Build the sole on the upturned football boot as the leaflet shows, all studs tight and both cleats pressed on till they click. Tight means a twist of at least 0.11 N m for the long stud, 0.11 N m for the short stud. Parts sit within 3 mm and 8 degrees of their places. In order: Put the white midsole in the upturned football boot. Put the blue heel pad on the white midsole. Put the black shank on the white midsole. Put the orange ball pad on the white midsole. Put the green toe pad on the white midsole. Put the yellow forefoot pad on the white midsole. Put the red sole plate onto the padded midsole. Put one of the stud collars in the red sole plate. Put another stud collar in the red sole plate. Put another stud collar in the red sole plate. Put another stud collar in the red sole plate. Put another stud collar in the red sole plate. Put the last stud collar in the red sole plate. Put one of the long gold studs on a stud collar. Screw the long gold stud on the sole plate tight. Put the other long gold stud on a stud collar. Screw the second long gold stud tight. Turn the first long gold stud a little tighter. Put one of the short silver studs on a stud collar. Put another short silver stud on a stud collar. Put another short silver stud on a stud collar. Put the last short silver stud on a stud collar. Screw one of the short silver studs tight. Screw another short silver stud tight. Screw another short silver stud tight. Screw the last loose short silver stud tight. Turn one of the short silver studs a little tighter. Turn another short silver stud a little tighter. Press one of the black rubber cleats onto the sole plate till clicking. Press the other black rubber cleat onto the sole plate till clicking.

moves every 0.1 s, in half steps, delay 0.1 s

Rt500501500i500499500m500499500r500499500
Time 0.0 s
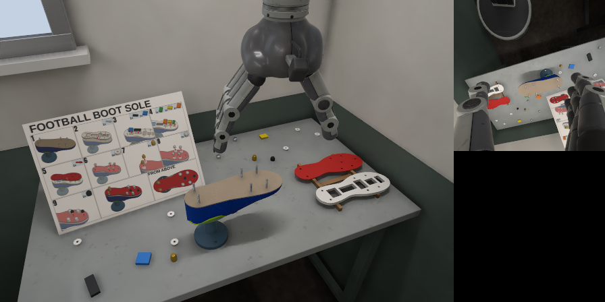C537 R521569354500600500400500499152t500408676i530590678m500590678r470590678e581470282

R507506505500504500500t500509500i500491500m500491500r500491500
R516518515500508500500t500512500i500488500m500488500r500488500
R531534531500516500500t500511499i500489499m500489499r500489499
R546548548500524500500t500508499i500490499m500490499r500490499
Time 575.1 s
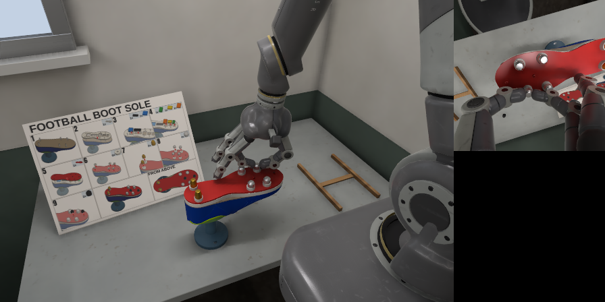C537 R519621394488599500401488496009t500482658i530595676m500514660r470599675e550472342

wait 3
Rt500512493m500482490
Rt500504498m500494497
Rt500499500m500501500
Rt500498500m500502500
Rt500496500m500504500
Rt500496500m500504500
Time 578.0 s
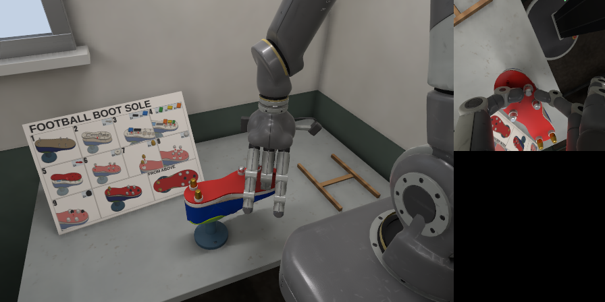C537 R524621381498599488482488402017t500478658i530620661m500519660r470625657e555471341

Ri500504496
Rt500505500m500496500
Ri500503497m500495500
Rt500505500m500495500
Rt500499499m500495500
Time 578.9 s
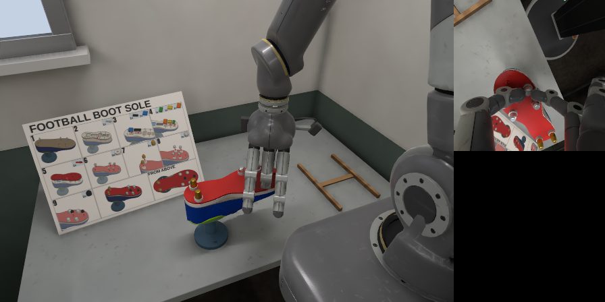C537 R524621381498599488482488402008t500481658i530621661m500512660r470624657e555471341

Rt500504499r500495504
Ri500501499r500498502
Rr500498502
R501500499500502500500
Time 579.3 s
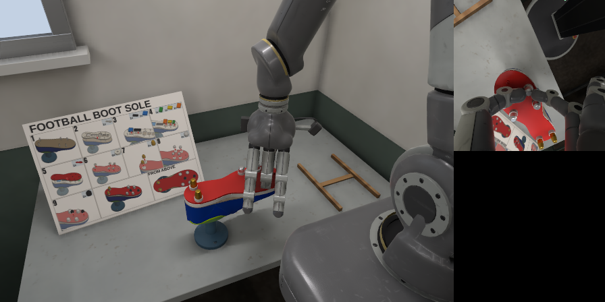C537 R524621381498599488482488402008t500482658i530618663m500513660r470620661e555471341

R501500499500504500500r500500499
R501500499500510500500
R501500499500518500500
R499500499500526500500
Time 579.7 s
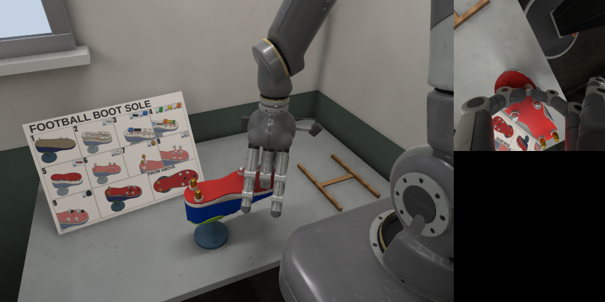C537 R524621381497599489476488404008t500482658i530617663m500513660r470616665e555471341

R499500499500534500500i500502498m500493496r500504496
R499500499500538500500
R499500499500540500500t500505498i500502498m500492495r500504497
R500500500500538500500
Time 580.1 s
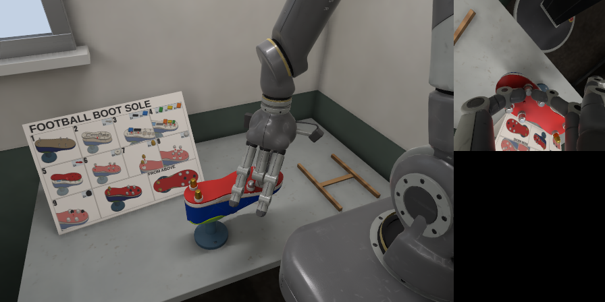C537 R524620381494599490452488413008t500482658i530615665m500513660r470614666e555471340

R500500500500538500500t500506498i500503498m500490495r500503497
R500500500500538500500
R500502500499538501500i500503498m500489493r500499500
R500502500499538501500t500507497m500488493r500495504
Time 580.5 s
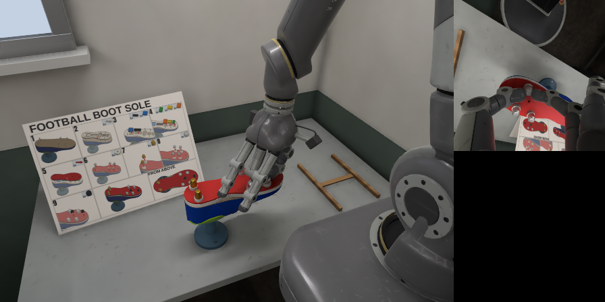C537 R523620381492599492429488431008t500482658i530617664m500513661r470617664e555470338

R500502500500538500500i500499501m500487492r500493505
R500502500500538500500
R500502500500538500500t500508496i500499501m500486491
R500502500500540500500m500485490r500496502
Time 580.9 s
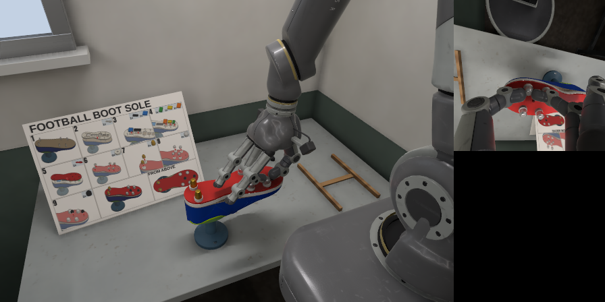C537 R523620382490599494414488451008t500482658i530616665m500513661r470611668e555470337

R500502500500540500500
R499502499500538500500t500509495i500499501m500483489r500497502
R499502499500538500500
R500502500500538500500t500510495i500498501m500482488r500497502
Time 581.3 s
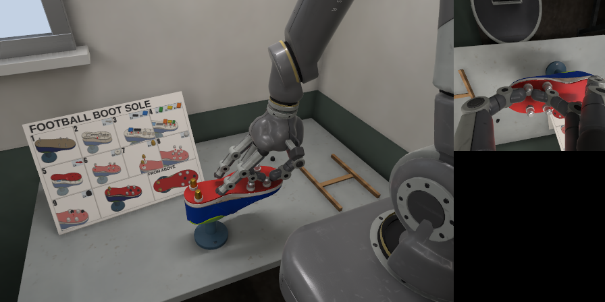C537 R523620382488599498402488482008t500482658i530614666m500513660r470607670e555469335

R500502500500536500500
R500502500500524500500t500511494i500498501m500480487r500497502
Rt500512494i500495503m500480486r500497502
Ri500493504m500479486r500497502
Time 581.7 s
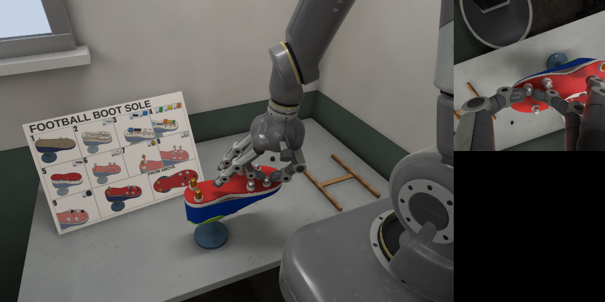C537 R523620382488599501401488502009t500482658i530612667m500514661r470604672e555469333

R500500500
Rt500513493i500493504m500477484r500498501
R500500500500500500500t500514493i500493504
hold
